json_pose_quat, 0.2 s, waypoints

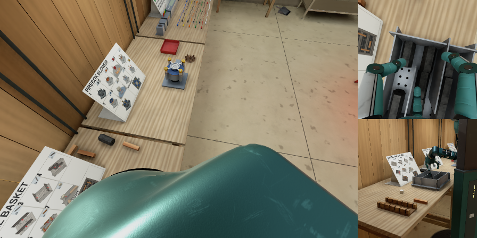R 256 132 122, 32 -29 -90, -91 -35 -21, 96, tips 0 -37 153, 57 33 153, -57 33 153. Base. Camera 80 -46 853, 38 -35 -86, -67 -74 0
{"arm": {"position": [0.256, 0.132, 0.122], "rotation": [0.024, 0.792, -0.569, 0.220], "gripper": 0.096, "thumb": [0.000, -0.037, 0.153], "index": [0.057, 0.033, 0.153], "middle": [-0.057, 0.033, 0.153]}, "base": [0.000, 0.000, 0.000]}

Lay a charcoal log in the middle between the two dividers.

{"arm": {"position": [0.257, 0.133, 0.111], "rotation": [0.026, 0.792, -0.570, 0.218], "gripper": 0.095, "thumb": [0.000, -0.036, 0.153], "index": [0.058, 0.033, 0.152], "middle": [-0.058, 0.033, 0.152]}}
